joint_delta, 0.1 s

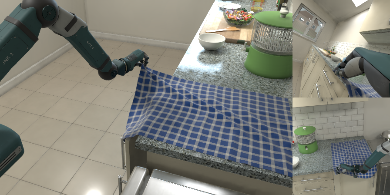R joints 22 48 99 -50 17, 744 -255 976, 73 -11 -67, 56 -48 68, 0, tips 16 39 125, 22 48 125, 3 49 127. Torso joints 631. Camera -310 -640 1523, 79 27 -55, 33 -94 1

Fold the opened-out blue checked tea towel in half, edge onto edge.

R495498503500506500t505544474i496473484m502484490
